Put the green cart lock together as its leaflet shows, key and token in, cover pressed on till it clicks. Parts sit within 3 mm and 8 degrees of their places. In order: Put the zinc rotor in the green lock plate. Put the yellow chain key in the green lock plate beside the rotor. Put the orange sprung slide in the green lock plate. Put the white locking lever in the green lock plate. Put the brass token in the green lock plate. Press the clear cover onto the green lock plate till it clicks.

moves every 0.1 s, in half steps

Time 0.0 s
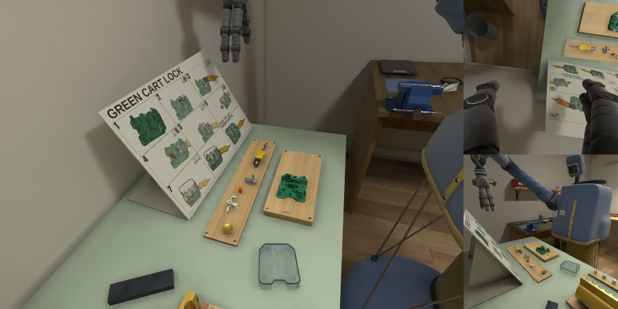C538 R504552446501600499471500404152t500408677i515590678m485590678e600461497

R502498498
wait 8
R503496493500498500500t500501500i500499500m500499500
R507498479500490500500t500509500i500491500m500491500e502486489
R510502460500480500500t500512500i500488500m500488500e508466472
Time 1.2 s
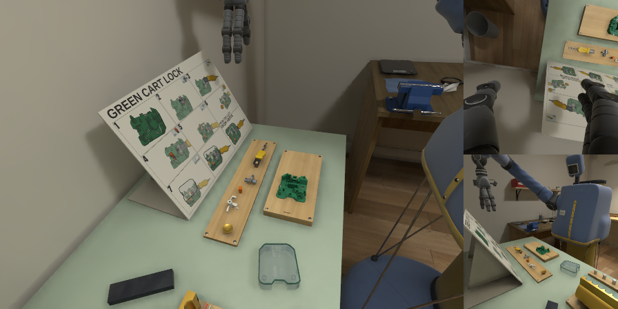C538 R505552443501600499476500403148t500413677i515585679m485585679e601460496

R518502432498468498500t500511500i500489500m500489500e503462465
R524506411498456498500t500509499i500490499m500490499e491478471
R527508401496448499500t500507499i500489499m500489499e482488475
R528510396495444497500t500506500i500489500m500489500e476492473
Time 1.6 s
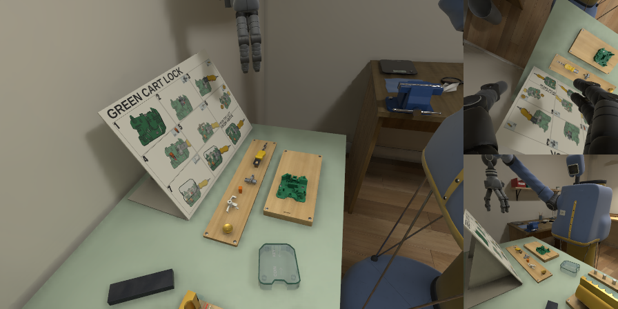C538 R510554424503600498511498401122t500425676i515570678m485570678e600453488

R530510392495442497500t500506500i500488500m500488500e468490466
R529512390495444495500t500507500i500488500m500488500e466490461
R525516391497444494500t500508500i500488500m500488500e459492456
R520526394497444494500t500508500i500488500m500488500e450496453
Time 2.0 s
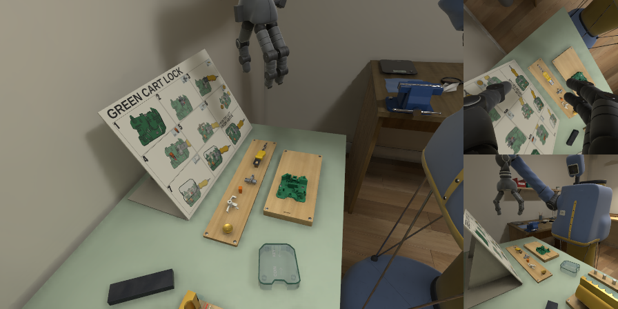C538 R517558400507600499552496415100t500433677i515556678m485556678e592449477

R512542399497444494500t500509500i500488499m500488499e442504450
R504558408497444494500t500509500i500488494m500488494e435512445
R493574418497444494500t500509500i500488489m500488489e428520442
R487582429497444496500t500509500i500487484m500487484e426524441
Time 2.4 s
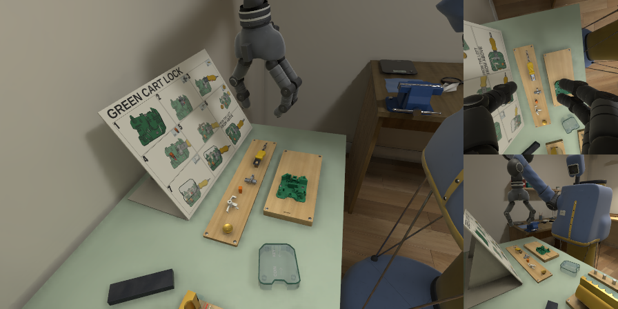C538 R517570383511599502580492441077t500443677i515542673m485542673e578450462

R482586436499444496500t500510499i500489487m500489487
R480588440499444496500t500512493i500489493m500489493
R482586448500448498500t500512488i500490498m500490498
R487578457500454500500t500512484i500487500m500487500e446528440
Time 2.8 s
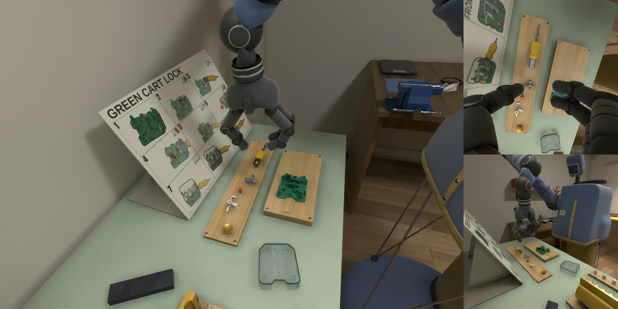C538 R513592369513599508598488483045t500459668i515527660m485527660e562456446

R491564471502462500500t500512488i500487500m500487500
R496550485500472500500t500509493i500489499m500489499
R499534494500484500500t500507498i500494500m500494500
R500522498t500505500i500497500m500497500
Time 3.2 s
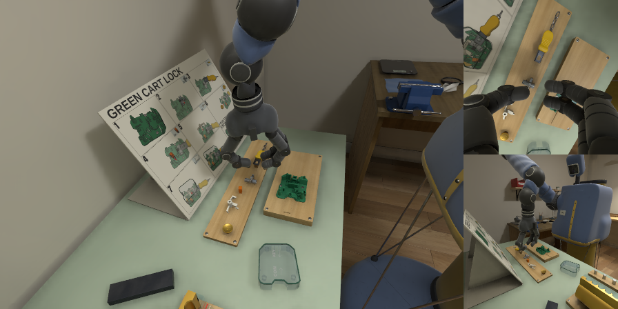C538 R512601367513599511599487501023t500469658i515516660m485516660e555460438

R500510498t500505500
Rt500511500
Rt500504499i500498499m500498499
Rt500508497i500494497m500494497
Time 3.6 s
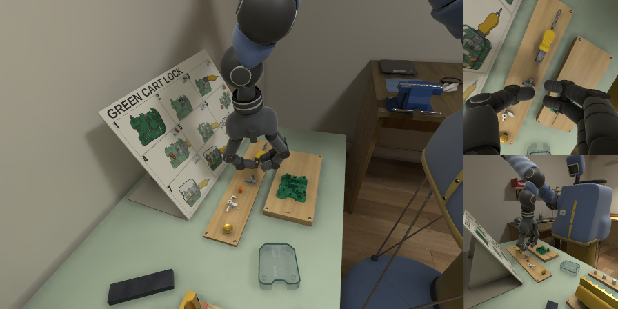C538 R512603367512599511599488501013t500478659i515514660m485514660e554461438

Rt500505500i500499500m500499500
hold
Rt500501501
Rt500502500
Rt500502500i500501500m500501500
hold
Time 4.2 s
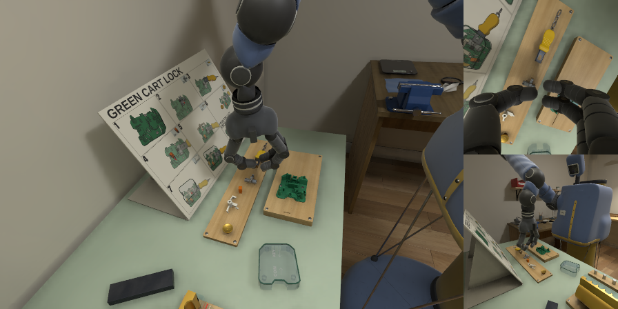C538 R512603367512599511599488501006t500484658i515513660m485513660e554461438

R501498496
R503496495
hold
hold
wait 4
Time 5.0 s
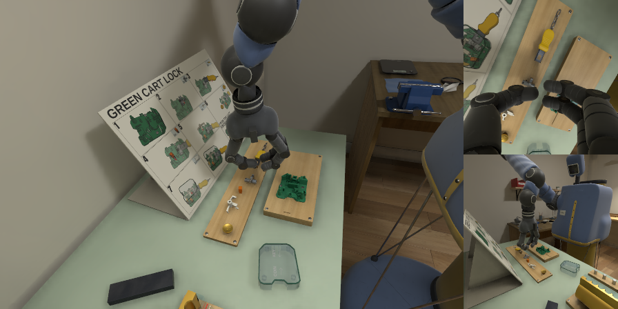C538 R512603367512599511599488501006t500485658i515514660m485514660e554461438

R488504504
R477510510500502500500
R475510510
R483508507500502502500
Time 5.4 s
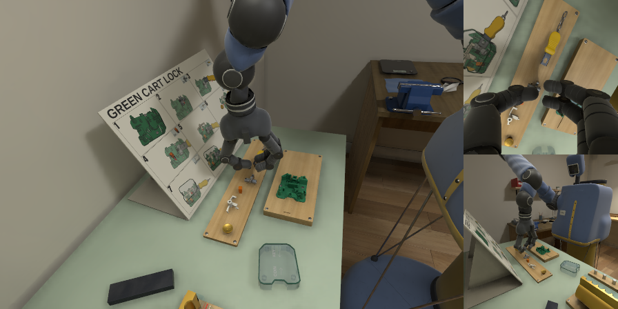C538 R508605368513599510599487500006t500485658i515514660m485514660e553463438

R492502501
hold
R502498498500500500500
hold
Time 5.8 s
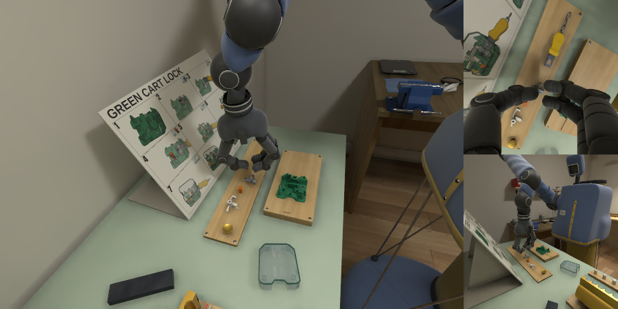C538 R507605369512599510599488499006t500485658i515514660m485514660e552463438

hold
hold
R501508496
R501518496
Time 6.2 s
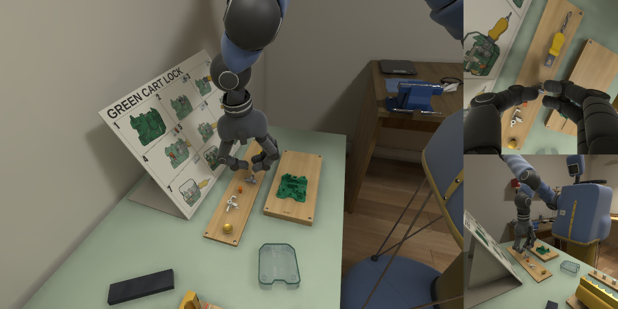C538 R507606369512599510599488499006t500485658i515514660m485514660e552464438

R501522496502498500500e488510488
R501520496
R501514496
R502512498
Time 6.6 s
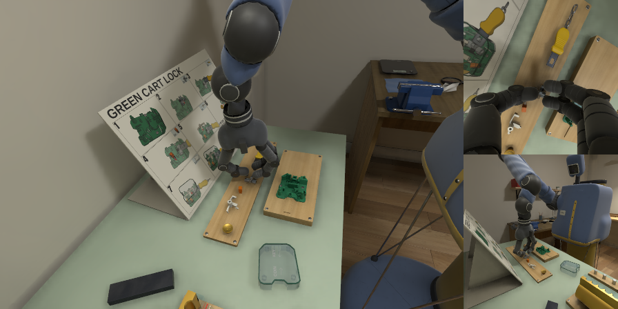C538 R507611368512599511599488500006t500485658i515514660m485514660e550466437

R502508498
R502506498
hold
hold
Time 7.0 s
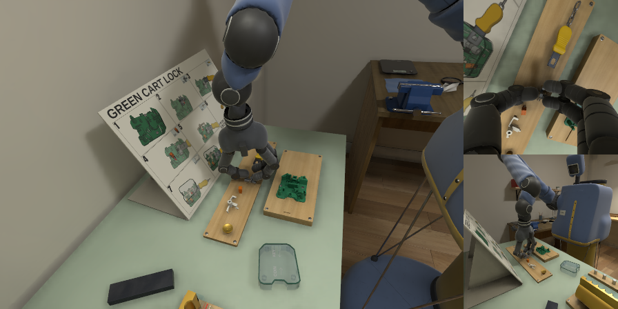C538 R507613368512599511599488500006t500485658i515514660m485514660e549467437

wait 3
Rt500505500i500495500m500495500
hold
Ri500495500m500495500
Rt500504500i500496500m500496500
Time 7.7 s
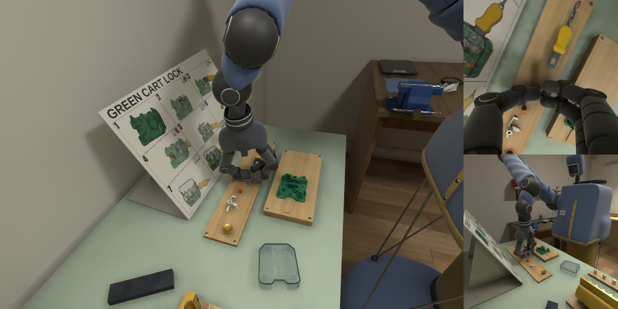C538 R507613368512599511599488500000t500489658i515509660m485510660e549467437

R502496498t500501499i500499499m500499499
R502490498t500502498i500498499m500497498
R502484498t500504496i500498497m500495496
R502482498t500504497i500498498
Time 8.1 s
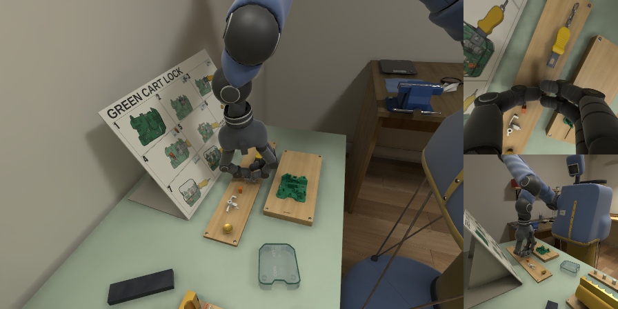C538 R507611368512599511599488500000t500489658i515507659m485510661e550466437

R501486496t500505497i500497499m500494497
Ri500498500
R500496498
hold
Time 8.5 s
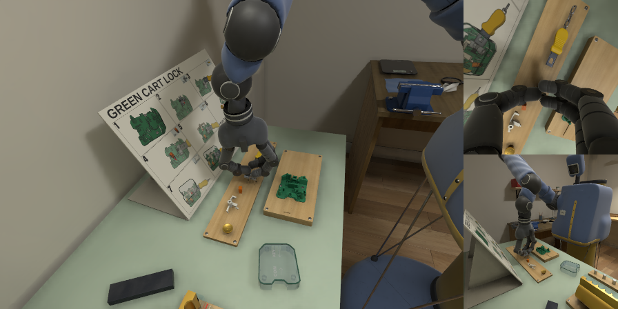C538 R507610368512599511599488500000t500490658i515505658m485510661e550465437

hold
R510482496
R519468493
R542466485
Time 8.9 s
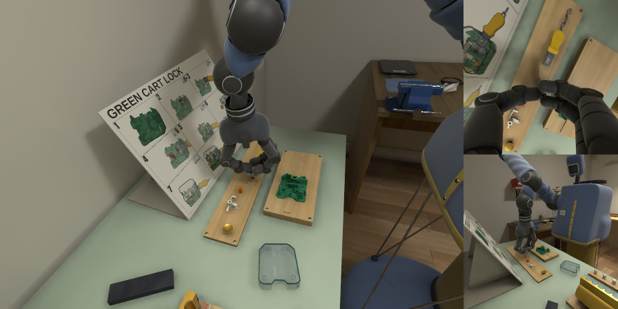C538 R509606368512599511599488500000t500490658i515505658m485510661e552463438

R564474480e520480509
R573484476e518484509
R575494476e510492511
R568498479e504498510
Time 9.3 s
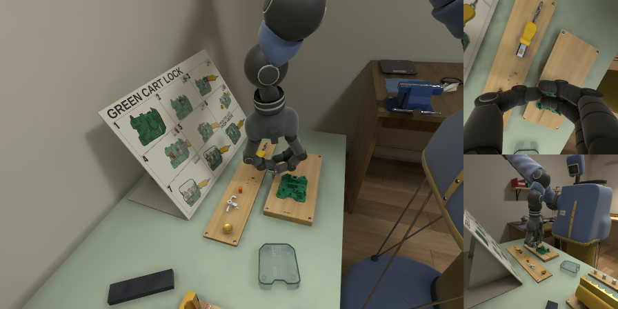C538 R524603364511599511599489500000t500490658i515505658m485510661e556459439

R554500481e501500508
R538510486e495508505
R523520492e488514504
R511518494498500498500e488514504
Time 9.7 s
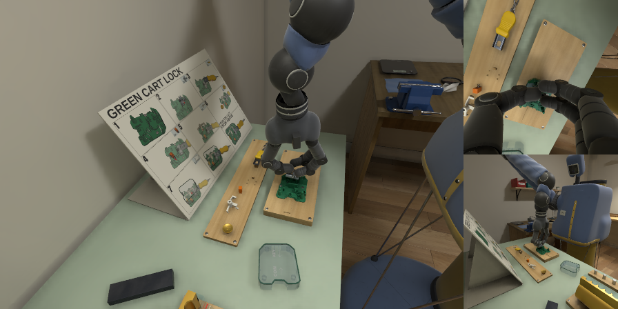C538 R533605362512599511599488500000t500490658i515505658m485510661e555460439

R503514495t500504498m500493496
hold
hold
hold
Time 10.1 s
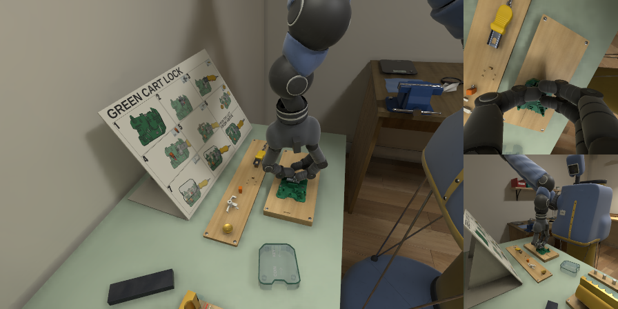C538 R533607361512599510599488500000t500490658i515505658m485510661e554461440

R502498498
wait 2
R500498498502500500500
R500500498
R499502496502500500500
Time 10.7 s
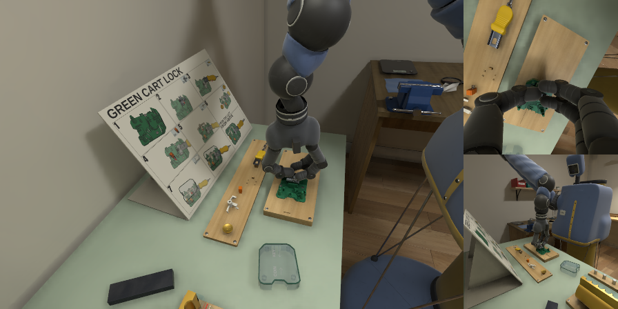C538 R533607361512599511599488500000t500490658i515505658m485510661e554461439

R502504498
R502504498
R500504498
R500504498
